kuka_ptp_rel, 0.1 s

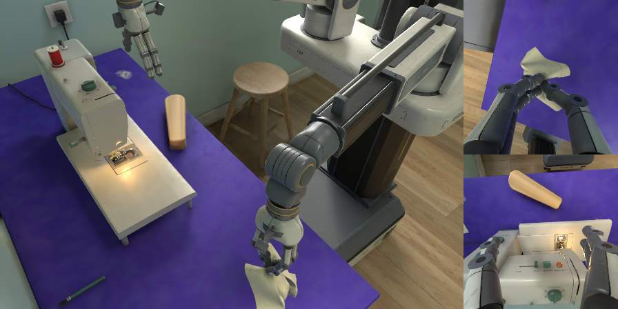R joints 11 105 191 0 -105 -101, 628 -287 289, 0 0 -100, 0 100 0, 126, tips 0 -75 146, 12 74 147, -12 74 147. L joints 9 89 164 -6 -78 99, 669 295 121, 17 13 -98, 30 -95 -7, 0, tips 0 7 146, 12 -3 148, -12 -4 147. Torso joints 605. Camera 963 536 826, -43 -55 -72, -80 61 1

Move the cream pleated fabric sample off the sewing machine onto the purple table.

L: PTP_REL {A1 -1.36, A2 -0.92, A3 5.7, A4 -0.04, A5 0.18, A6 1.41}
L: GRIP(0.4)
